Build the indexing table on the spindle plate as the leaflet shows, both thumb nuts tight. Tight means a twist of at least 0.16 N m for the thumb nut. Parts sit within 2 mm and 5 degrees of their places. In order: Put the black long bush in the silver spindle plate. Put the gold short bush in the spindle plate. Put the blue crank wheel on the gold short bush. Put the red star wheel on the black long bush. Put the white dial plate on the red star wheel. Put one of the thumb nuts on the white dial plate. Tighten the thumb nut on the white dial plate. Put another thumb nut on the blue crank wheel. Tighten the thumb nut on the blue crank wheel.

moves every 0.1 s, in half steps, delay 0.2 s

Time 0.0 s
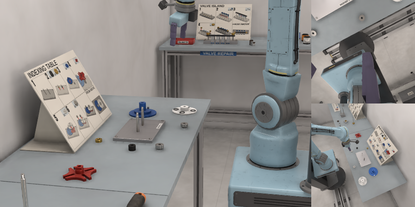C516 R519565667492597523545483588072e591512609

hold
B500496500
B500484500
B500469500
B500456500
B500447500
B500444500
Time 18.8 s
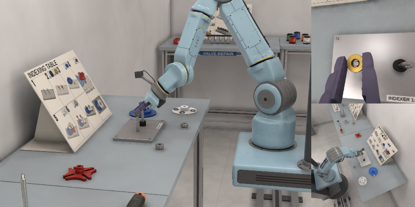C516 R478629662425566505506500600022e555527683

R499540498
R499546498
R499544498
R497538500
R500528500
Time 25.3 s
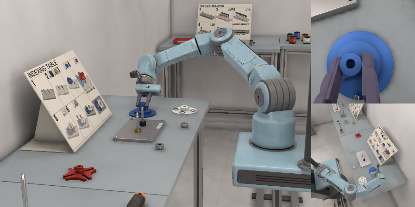C516 R478642722476569432405500533027e566581743

R497420458499554498500
R497422452500562500500e553396457
R498434450500564500500e542394442
R498450450500566500500e526392427
R498464450500566500500
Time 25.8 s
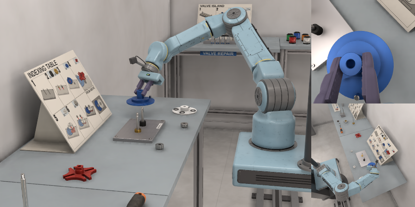C516 R477624711449569450430500571027e578560736

R500476453500566500500
R501484454499566498500
R501490454500560500500
R502494462500554500500
R502494466500550500500
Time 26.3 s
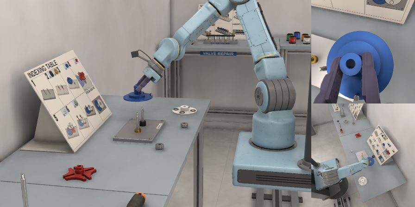C516 R476617698429570487483501599027e578533711

R503494470500542500500e470466401
R503496473501538502500e477478418
R504496475500536500500
R503496473500536500500
R503494473501536502500
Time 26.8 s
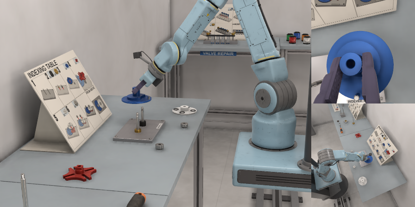C516 R477616690430569517524500597027e569521683

R503496470500538500500
R503496470500538500500
R504498468500542500500
R504498465500546500500
R506498461500548500500
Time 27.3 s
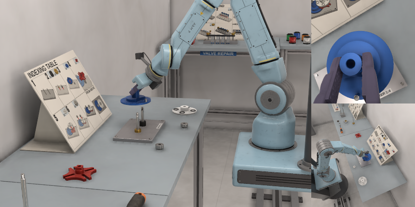C516 R478616683441570540557500582027e563519667

R507498455500554500500
R509498451500560500500
R507500448500564500500
R508502450500564500500
R510506449500564500500e443532462
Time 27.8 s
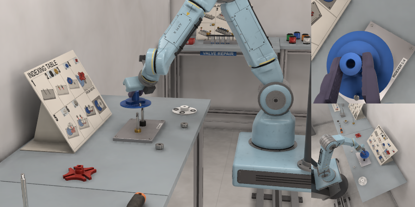C516 R480616671468570564590500544027e554522657

R509508454501560502500e446532467
R505510469501546502500
R503510483500530500500
R500504493500514500500
hold
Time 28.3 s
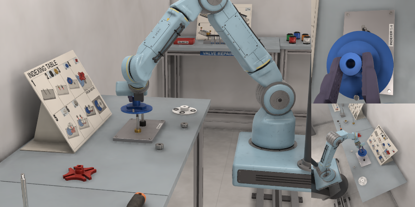C516 R483618660504570572600500495027e540529647

hold
R500500500
hold
hold
R501502502
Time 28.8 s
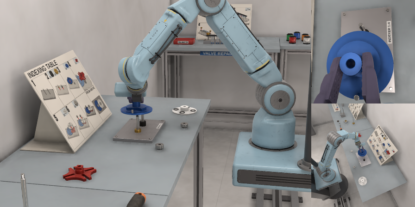C516 R482618660506570571600500491027e539531646

R502510503502500499500
R502516503
R501518502
R501518502
R500520500
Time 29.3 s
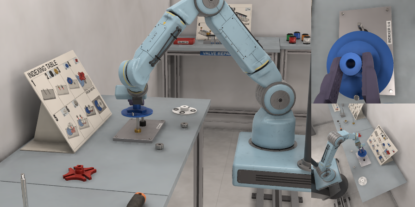C516 R483621660507569572600500491027e537532646

R499524498
R500528500
R500532500
R500532500
R500528500
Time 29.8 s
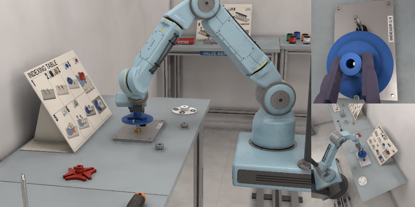C516 R483628660507569572600499491027e534534646

R500524500
R500518500e492510489
R500514500e494508485
R500508500e497504490
hold
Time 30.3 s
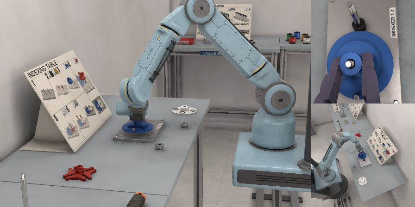C516 R483635660507569572600500491027e530538644

hold
R500500500500500500511
hold
hold
hold
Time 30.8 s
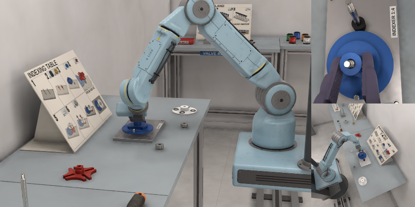C516 R483636660507569572600500491030e530538643

hold
R504496499
R507494500
hold
hold
R498484487500498500500
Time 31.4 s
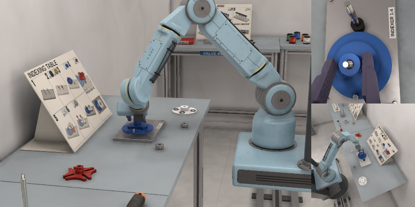C516 R484635660506569572600500491038e531538643

R490468470500492500500
R474464444502476499500
R457474427502464499500
R450488415503456500500
R449498416501454502500e491512477
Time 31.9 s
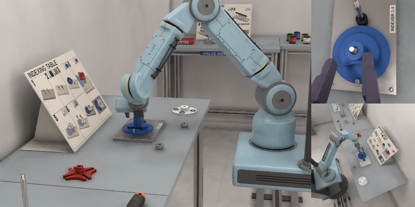C516 R481630654501569572600500500038e533536640

R446504416501452502500e487516482
R446504416501452502500e486518481
R448506414501452502500
R449504416501452502500
R449506413501452502500
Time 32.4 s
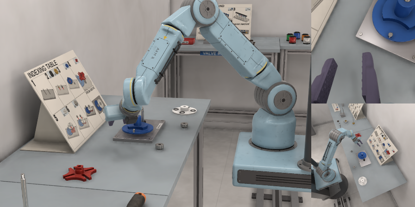C516 R467629631470568567591500541038e531539633

R449506413502452503500e482522489
R449504413501452502500e478524494
R448504412501452502500e478524494
R449506413500452503500
R450508415500452503500
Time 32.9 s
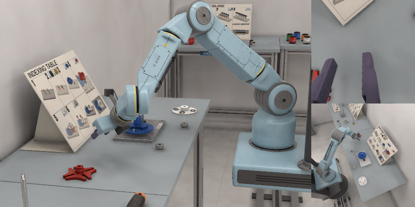C516 R453630608443566549565499576038e527545629

R454512420500452503500
R460520425500454503500
R471524447500464503500
R481524467498474501500e478524511
R491516487498486501500
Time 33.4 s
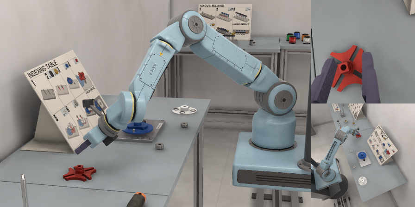C516 R441633585427565521527500596038e520553627

hold
R502502499500498500500
hold
hold
R502514499
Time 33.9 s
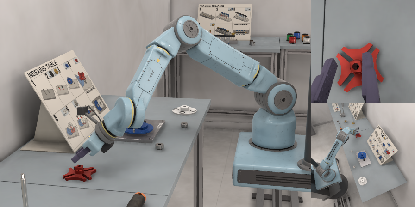C516 R438636581424564511514500599038e517556628

R503530498500500500497
R504538495
R501534494500500500495
R501526494
R499518496
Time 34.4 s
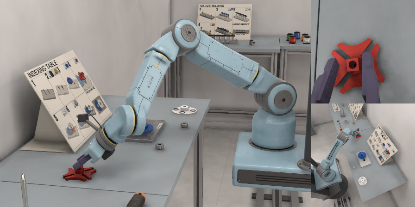C516 R439642580424564511514500599033e516558627

R499508496
hold
hold
R500500500500500500486
hold
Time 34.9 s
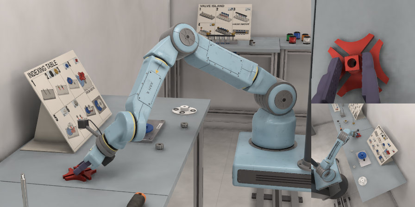C516 R439645579424564511514500599031e515561625

hold
hold
hold
hold
R507486517
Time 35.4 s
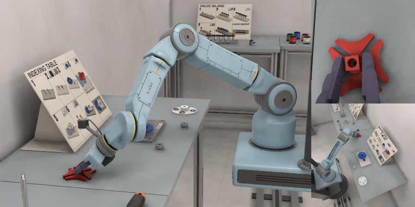C516 R439646579424564511514500599025e515561625

R515470534
R523448555500502500500
R529438568e537434555
R535438578e543432563
R537446585500502500500e548434559
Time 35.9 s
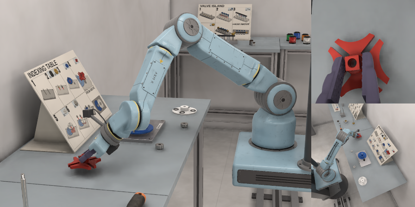C516 R442638587424564511515500599025e518554630

R539458591e550438555
R541470597e550446555
R543480600500502500500e550454555
R543486600500504500500e548460552
R543490600e547464550
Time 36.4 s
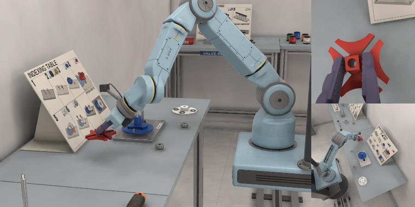C516 R453626612424564512516500599025e531537646

R543490600e548466549
R542492598502502499500e550470548
R542492598
R543490600500502500500
R545490599499502498500
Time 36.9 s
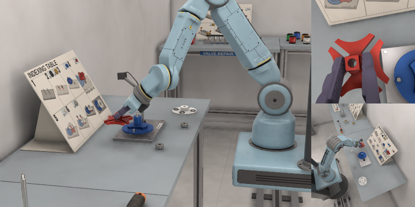C516 R465623639425564514517500598025e545527660

R543492600499502498500
R542492598500504500500
R542494598
R539498591
R531506574
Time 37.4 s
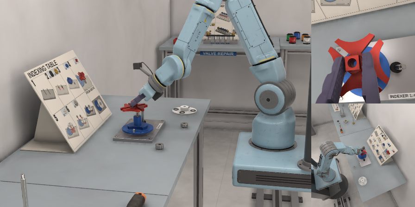C516 R477620665425565515519500598025e559521671

R520512547500502500500e512506541
R509510523e503506528
hold
R500500500
hold
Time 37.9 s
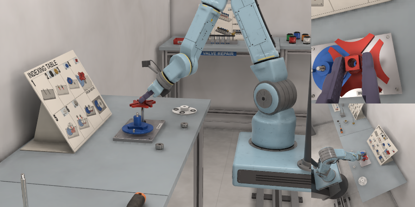C516 R483622680425565515520500598025e566521681

hold
R499506498
R498512497501500502500
R498516497
R499520498
R500522500
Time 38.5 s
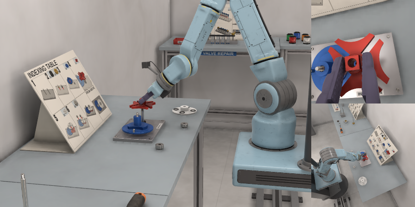C516 R482624679425564516520500598025e564522682

R500524500
R500528500e478524534
R500532500e477530544
R500530500
R500524500
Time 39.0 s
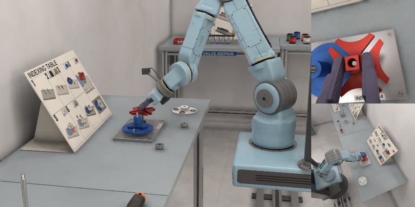C516 R482630679425564516521500598025e559527688

R500520500
R500516500
R500512500
R500510500
R499506498
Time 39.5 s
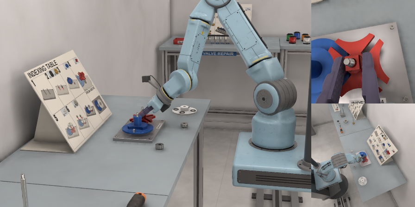C516 R482636679425564516521500598025e554532694

hold
hold
R500500500
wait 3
R500500500500500500511
hold
hold
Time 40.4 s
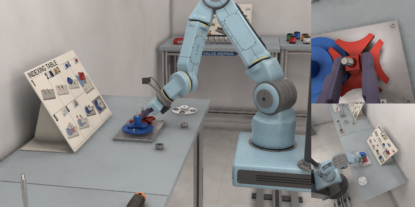C516 R482638679425564516521500598025e552534695

hold
R500498500
R501496504
R500494507
hold
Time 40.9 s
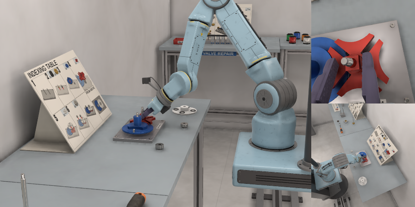C516 R482638679425564516521500598036e553533695

hold
hold
R511484505
R524470512499500498503
R542464534499502498503
R554470557499502496503
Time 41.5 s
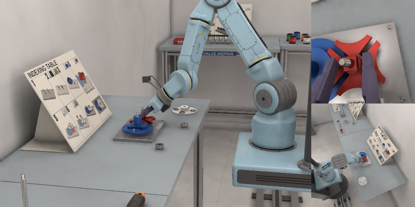C516 R483636681425564516521500598036e555532695

R560480572500502493500
R559492578499504491500
R560498582497504492500
R560498582498504494504
R561498584498504494500
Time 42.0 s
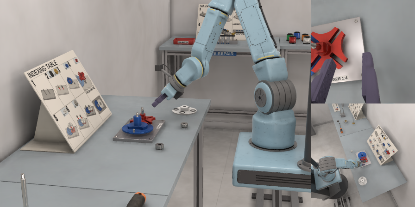C516 R497629696428568517523500597040e575524695

R560498582498504494500
R560500582500504493500
R558506579500504493504e571518537
R551520569497504492500e557526545
R545534561497504492500e535530541
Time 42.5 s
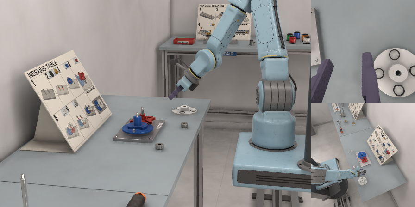C516 R514628719433572518526500597044e595525702

R529542540e512526536
R518540524499504496500e497522530
R507524510e493512518
R502508503e496502505
Re499498498
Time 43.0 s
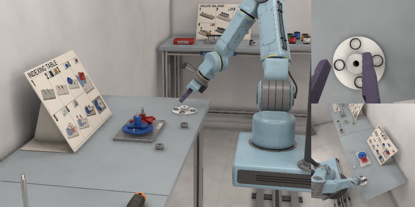C516 R524637732438576519529500596048e603532713

hold
R500502500
R502510499
R500522497500500500495
R500528497
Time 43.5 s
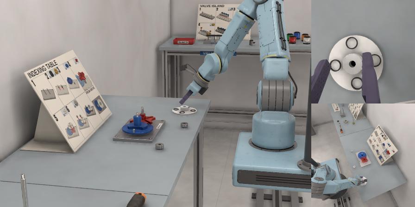C516 R525638733438576519530500596048e603533713

R499528496500500500491
R499520496
R498512494
hold
hold
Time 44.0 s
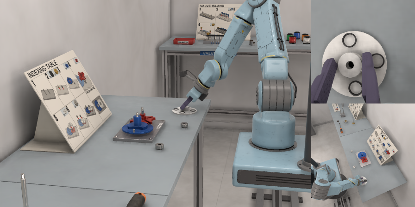C516 R524645732438576519530500596038e600537719

R500500500
R500500500500500500486
hold
hold
hold
hold
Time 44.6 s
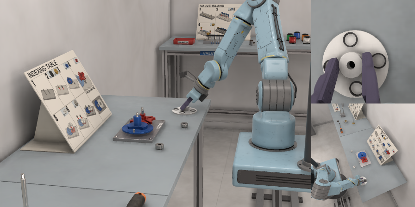C516 R524645731438576519529500596034e600537719

hold
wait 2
R493484490
R483466480500498500500
R474446467
R465434459500498500500
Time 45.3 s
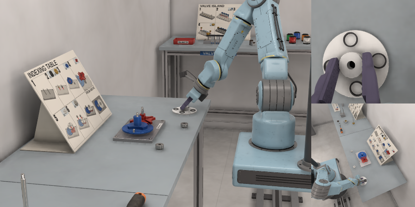C516 R524644731438576519530500596033e599536718

R454434444500496500500
R448444436
R442458431500496500500
R439470426
R437478424498496501500
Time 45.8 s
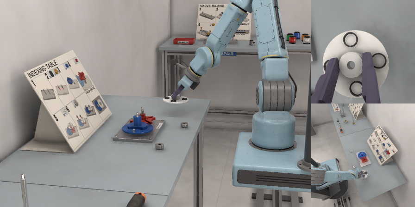C516 R513628718438576518527500596033e594524700

R437482424501496502500
R437484424501496502500e449492453
R436486423500494500500e453496463
R440488428e456500470
R443492432500496500500
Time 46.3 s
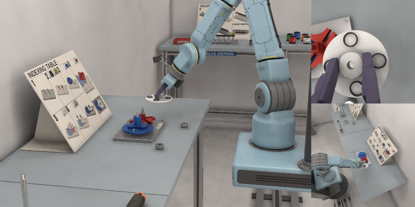C516 R496622697437576516524500597033e579519684

R454502444
R469510461498498501500
R485508479498498501500
hold
hold
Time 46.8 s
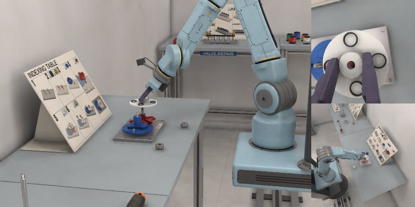C516 R483622681437576514521500598033e568520678

hold
R500508503
R500514503502500499500
R500518503
R500518500
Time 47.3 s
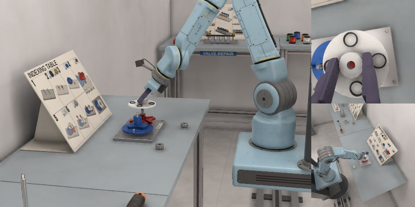C516 R482623680437576513520500598033e567521679

R500520500
R500520500
R500520500
R500520500
R500518500
